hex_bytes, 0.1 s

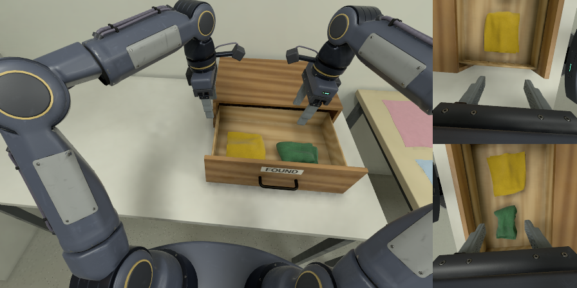R 234 393 422, -14 99 1, 10 0 100, 70. L -15 393 448, 14 99 -1, -11 1 -99, 70. Base. Camera 636, 0 79 61, 100 0 0

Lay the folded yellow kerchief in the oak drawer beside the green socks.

done
